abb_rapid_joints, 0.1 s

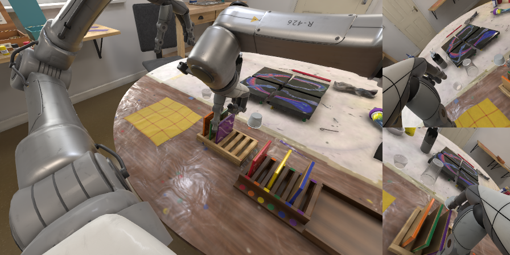R joints 117 0 -74 72 -106 89 -86, 463 304 96, 0 0 -100, 100 5 0, 73, tips 9 -11 133, 16 111 135, 7 47 80, -11 43 71. L joints 8 92 40 120 96 -99 34, 444 507 263, 0 0 -100, -100 0 0, 104, tips 9 10 133, 25 -112 135, 7 -113 135, -11 -113 131. Torso joints 455. Base. Head 48 40. Camera 110 67 413, 51 56 -65, 74 -67 0
T_ROB_R: MoveAbsJ [117.0,0.4,-73.9,71.8,-105.9,89.2,-86.4], vmax, fine, tool0;
T_ROB_R: g_MoveTo 73.2;
T_ROB_R: Set_thumb [8.7,-10.7,132.6];
T_ROB_R: Set_index [16.2,110.6,134.8];
T_ROB_R: Set_middle [6.7,46.8,80.4];
T_ROB_R: Set_ring [-10.6,43.2,71.2];
T_ROB_L: MoveAbsJ [7.7,91.8,40.4,120.4,95.7,-99.1,33.7], vmax, fine, tool0;
T_ROB_L: g_MoveTo 103.7;
T_ROB_L: Set_thumb [8.8,9.9,133.1];
T_ROB_L: Set_index [24.9,-112.5,134.8];
T_ROB_L: Set_middle [6.5,-112.6,135.3];
T_ROB_L: Set_ring [-11.4,-113.2,131.3];
Set_torso [455.2];
Set_base [0.0,0.0,0.0];
Set_head [48.1,40.4];

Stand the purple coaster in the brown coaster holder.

T_ROB_R: MoveAbsJ [116.7,0.4,-74.2,72.2,-106.1,89.0,-86.1], vmax, fine, tool0;
T_ROB_R: Set_thumb [8.9,-10.1,132.6];
T_ROB_R: Set_index [16.2,112.8,134.0];
T_ROB_R: Set_middle [6.7,46.8,80.1];
T_ROB_R: Set_ring [-10.6,43.2,71.3];
